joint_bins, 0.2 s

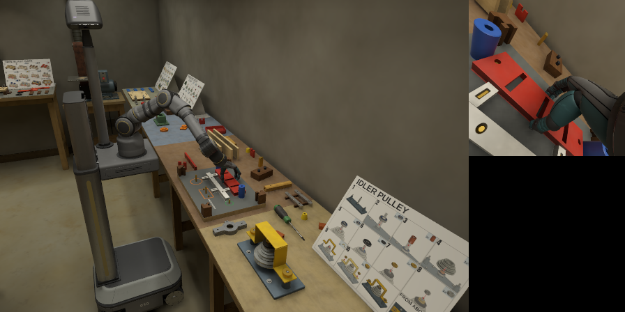R joints 33 52 -30 82 76 51 -101, 446 -374 38, 1 0 -100, 100 0 1, 51, tips 12 6 105, 18 69 105, 3 70 105. Torso joints 582. Base. Camera -92 -1558 765, 39 82 -42, 91 -42 2

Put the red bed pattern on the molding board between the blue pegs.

128 128 128 128 128 128 128 171 128 113 129 128 138 129 128 135 129 128 128 128 128
